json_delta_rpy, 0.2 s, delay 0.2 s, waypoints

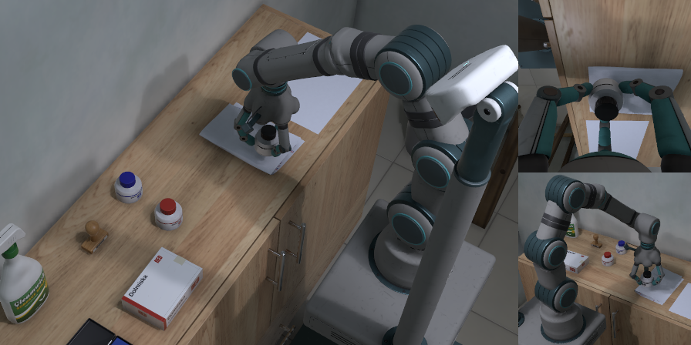R 445 -132 874, 0 1 -100, 86 -50 -1, 53, tips 0 -34 178, 34 20 178, -32 19 179. Camera -168 1001 2431, 30 -53 -79, -85 -53 4

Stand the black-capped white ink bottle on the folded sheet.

{"arm": {"position": {"x": 4.3, "y": -44.5, "z": -12.0}, "rotation": {"roll": -0.7, "pitch": 0.0, "yaw": 0.0}, "grip": 0.21, "thumb": {"thumb_x": 0.0, "thumb_y": 22.7, "thumb_z": -11.1}, "index": {"index_x": -31.6, "index_y": -17.9, "index_z": -16.6}, "middle": {"middle_x": 29.9, "middle_y": -17.5, "middle_z": -16.8}}}
